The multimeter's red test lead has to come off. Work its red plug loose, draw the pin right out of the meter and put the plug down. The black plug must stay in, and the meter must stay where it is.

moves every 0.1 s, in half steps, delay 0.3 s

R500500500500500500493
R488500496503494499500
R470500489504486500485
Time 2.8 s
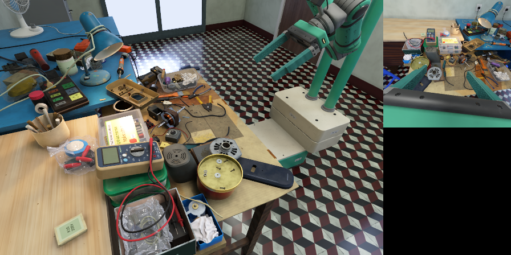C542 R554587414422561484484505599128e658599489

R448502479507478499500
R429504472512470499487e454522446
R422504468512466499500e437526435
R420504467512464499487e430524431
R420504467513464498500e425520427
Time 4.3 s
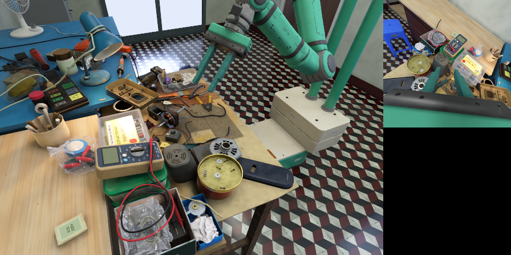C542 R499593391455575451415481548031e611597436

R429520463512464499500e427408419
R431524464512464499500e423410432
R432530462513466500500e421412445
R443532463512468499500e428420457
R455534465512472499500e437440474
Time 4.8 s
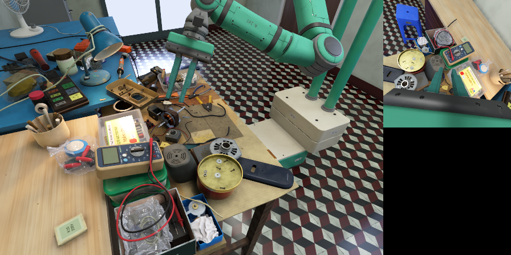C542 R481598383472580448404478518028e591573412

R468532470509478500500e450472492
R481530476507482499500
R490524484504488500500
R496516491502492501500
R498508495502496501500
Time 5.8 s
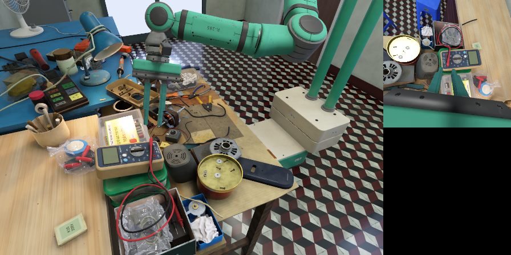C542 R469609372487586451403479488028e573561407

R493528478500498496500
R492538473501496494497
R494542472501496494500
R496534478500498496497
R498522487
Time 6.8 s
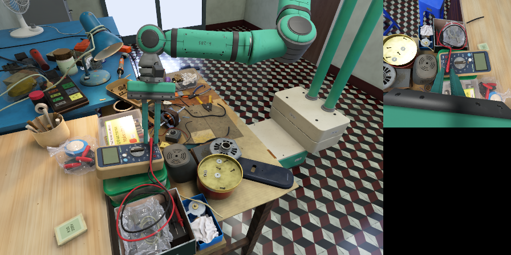C542 R467621365494587451403484484018e567563409

hold
R500502500500500500497
hold
R500502500500500500497
hold
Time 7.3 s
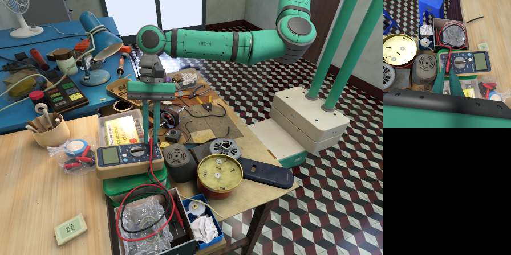C542 R467621365493587451403484484012e567563409

hold
R500500500500500500497
R500504500496500498500
R498508499488498498500
R499510497480496496500e487486495
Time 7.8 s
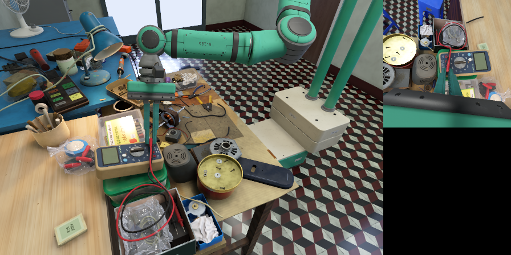C542 R466621365493587451403483484008e568563409

R501510498474496493500e483478493
R502510496476494494500e480486499
R501508498482496495500e482490500
R504504497492498498500e495482493
R504498502507502504500e509476487
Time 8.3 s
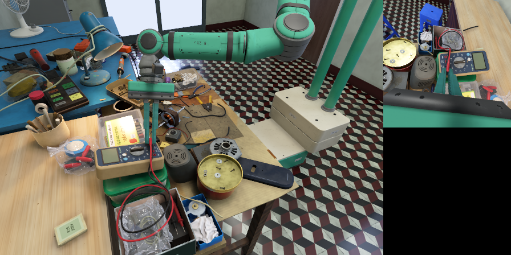C542 R466621365497576435403483484008e565560409

R505490503520504506500
R504484502528506510500
R506484501526506511500
R502490501
R496498503
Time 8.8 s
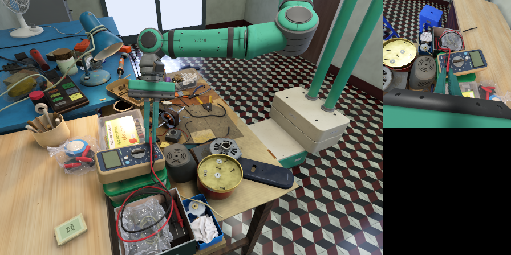C542 R468619365491583445403479484008e569555405

R496498503
hold
hold
hold
R504500493
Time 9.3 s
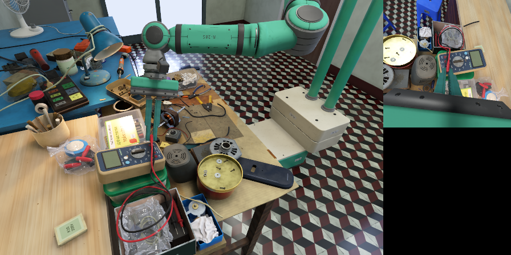C542 R467618366489584448403479485008e571555405

R506500492
R504498493
hold
R500500500
hold
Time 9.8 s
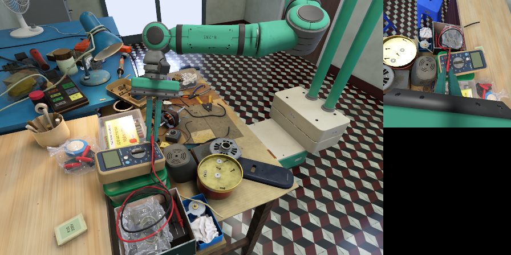C542 R468618364489584447403479485008e572555405

R502496501
R504484502
R505474503
R513474500501506498500
R526480498503512495500
R539490495505522491500
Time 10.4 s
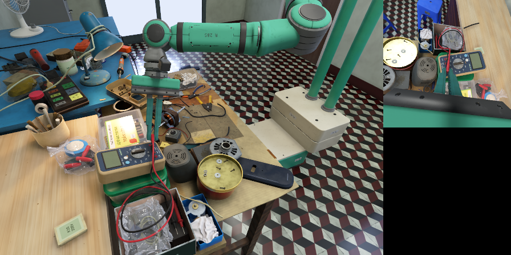C542 R469614365489584448403479486008e573553404

R547502493504530488500e557492491
R550516490505532487500
R544528494505532487500
R537538494505530487500
R527546496506528489500
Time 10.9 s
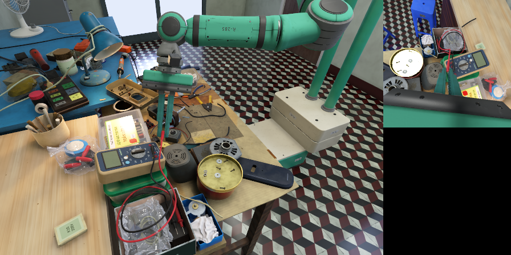C542 R480615363486587454401489509008e586550402

R517544498505524491500
R507536499504516493500
R502518501502508496500
R500506500
hold
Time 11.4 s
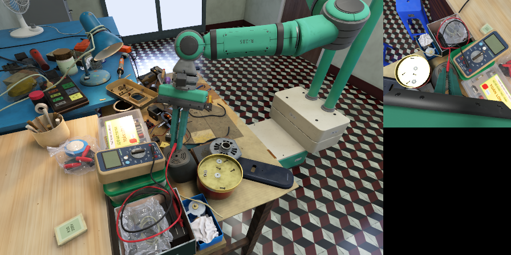C542 R485625362484590460405497530008e592550402

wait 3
R498500504
R497500505
R497500505
hold
hold
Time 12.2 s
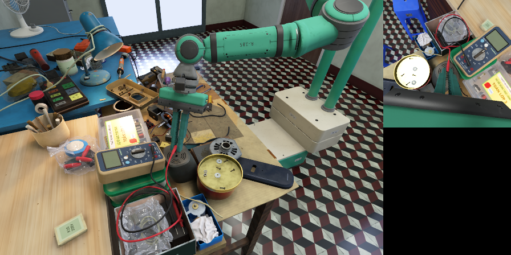C542 R485626363484590460405497530008e592550402

R502506496
R503512495
R502514496
R500514500e502514505
R500512500
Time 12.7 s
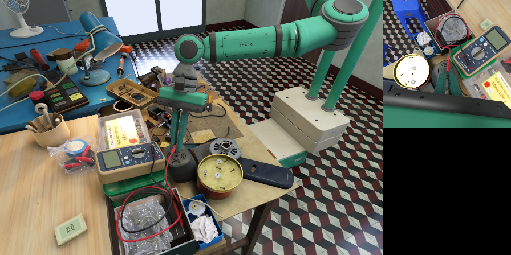C542 R485627362484590460405497530008e592551402

R500510500
hold
hold
hold
R500500500498500499514
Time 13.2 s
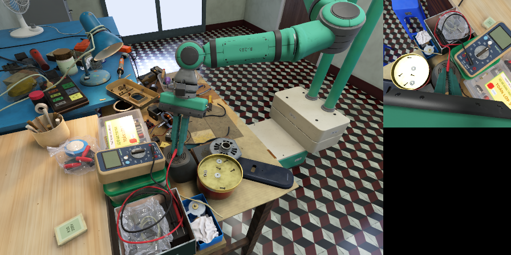C542 R485630362484590460405497531008e592553403

hold
hold
hold
R501488503
R502470505
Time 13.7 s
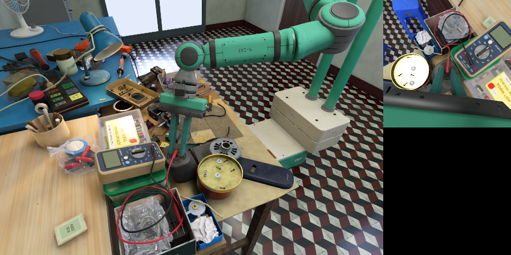C542 R485630362484590459405497531022e592553403

R503446511e514482494
R507422517e516498499
R509406521502500501540e516498499
R509404521500500500540e509500500
R507416517500500500540e501494498
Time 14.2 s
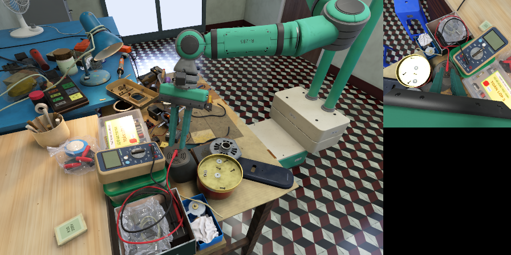C542 R486618365484590459405497531022e594551402

R504438514501500498519e498486495
R503462508
R500484504
R500496500500500500500
R500500500
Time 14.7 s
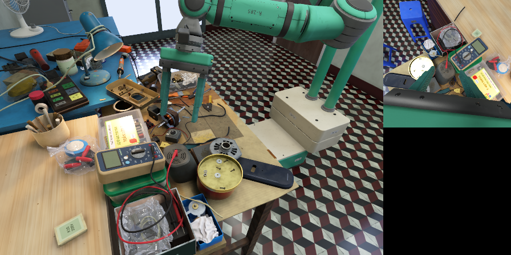C542 R488598369484590460405497531080e595548401

hold
R500500500
R497500501
hold
hold
hold
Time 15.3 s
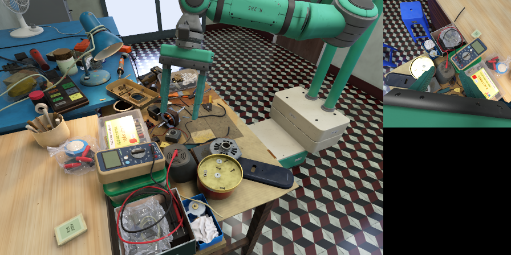C542 R488598369484590460405497531080e595548401

R503500499
hold
hold
hold
hold
R500500500
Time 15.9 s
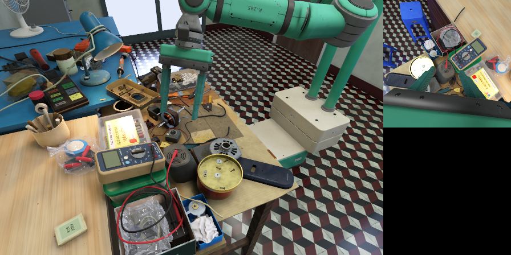C542 R488598369484590460405497531080e595548401

hold
hold
hold
hold
hold
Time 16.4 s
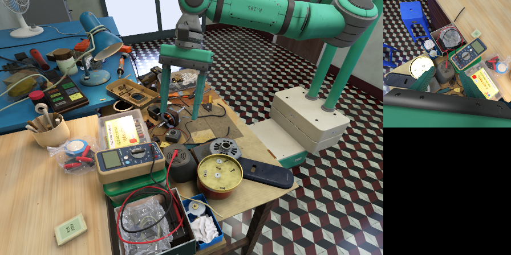C542 R488598369484590460405497531080e595548401

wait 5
R500500500
hold
R499500497
hold
R500498500
R498498504
hold
R500500500
done
